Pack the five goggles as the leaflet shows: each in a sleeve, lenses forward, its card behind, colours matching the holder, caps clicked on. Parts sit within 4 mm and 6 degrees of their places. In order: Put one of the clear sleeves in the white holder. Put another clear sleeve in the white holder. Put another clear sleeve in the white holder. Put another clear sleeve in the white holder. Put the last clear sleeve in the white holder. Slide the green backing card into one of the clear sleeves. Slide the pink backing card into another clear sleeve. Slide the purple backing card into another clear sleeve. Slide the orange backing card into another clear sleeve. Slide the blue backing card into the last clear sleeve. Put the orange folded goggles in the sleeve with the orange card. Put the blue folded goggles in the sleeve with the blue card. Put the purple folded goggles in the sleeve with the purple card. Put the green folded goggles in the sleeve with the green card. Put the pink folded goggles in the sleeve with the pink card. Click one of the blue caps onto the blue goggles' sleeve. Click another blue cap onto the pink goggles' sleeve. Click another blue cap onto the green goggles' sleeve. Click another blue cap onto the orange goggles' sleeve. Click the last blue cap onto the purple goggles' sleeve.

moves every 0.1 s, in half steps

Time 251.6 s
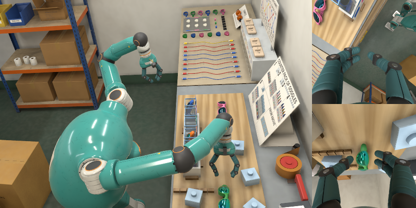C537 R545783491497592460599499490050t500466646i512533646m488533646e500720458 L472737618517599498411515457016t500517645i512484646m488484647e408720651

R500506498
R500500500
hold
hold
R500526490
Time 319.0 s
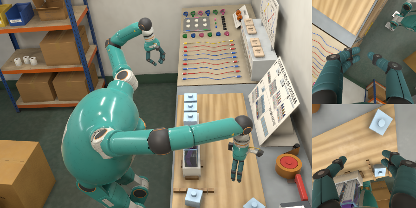C537 R558762474499600500456500410085t500448646i512550647m488550647e484698460 L476737661517599498411515457016t500517645i512484646m488484647e413721694

R549544412498568499500
R546550417498562499500
R540554433500546500500
R531554450500528500500
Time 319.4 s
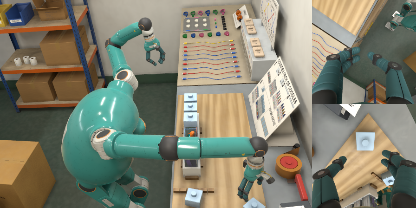C537 R567773457499600500424500435085t500448646i512550647m488550647e492710463 L477737661517599498411515457016t500517645i512484646m488484647e413721694

R519546469500512498500
R509536486500504498500
R503520495
hold
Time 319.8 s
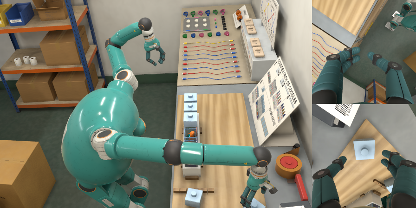C537 R568779454500600500422500438085t500448646i512550647m488550647e495717464 L476737661517598498411515457016t500517645i512484646m488484647e413721694

hold
hold
R501530494
R500558492
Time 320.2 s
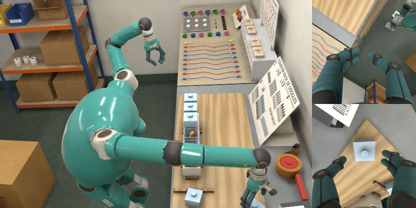C537 R568783454500600500422500438085t500448646i512550647m488550647e495718464 L476737661517599498411515457016t500517645i512484646m488484647e413721694

R501562494e505524497
R501544498t500505500i500496500m500496500e504514501
R500530500t500513500i500488500m500488500
R500520500i500488500
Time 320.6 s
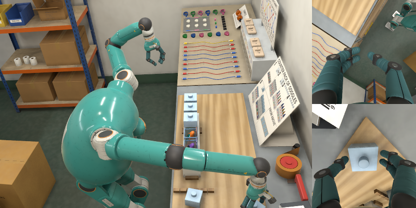C537 R568792453500600500422500438070t500456646i512543647m488543647e496722463 L476737661517599498411515457016t500517645i512484646m488484647e413721694

Ri500488500m500488500
R500498502t500504500i500495500m500495500
R499474504t500498500i500501500m500499500
R494448508500496500500t500512498i500492499m500492499
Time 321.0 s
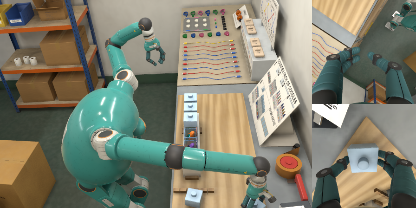C537 R568789454500600500422500437062t500459646i512538647m488538647e495721463 L477737661517599498411515457016t500517645i512484646m488484647e413721694

R479424525500482500500t500525494i500482497m500483497
R465412543502464501500t500534489i500474494m500475494
R456410558505442503500t500532490m500475494e461428484
R451416563505426503500t500533489i500471493m500472493
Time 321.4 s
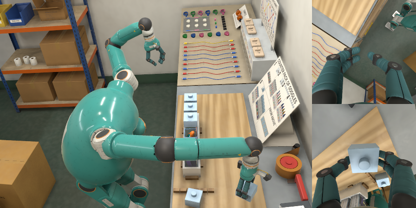C537 R561771464499600502447501415057t500463645i512537647m488537647e488708459 L476737661517599498411515457016t500517645i512484646m488484647e413721694

R450422565504418501500t500532490
R448426568506416501500i500472493
R446430568507418503500
R447434570507418503500e475468498
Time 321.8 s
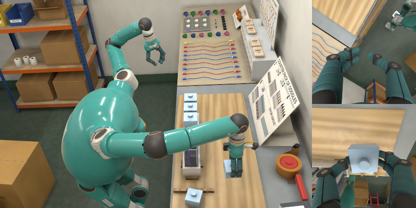C537 R549755479497600504507504400057t500463645i512537647m488537647e481698456 L476737661517599498411515457016t500517645i512484646m488484647e413721694

R445438572508418500500t500531491i500473494m500473494e478466501
R442442577508416500500
R441446580510416500500
R439456580510416500500
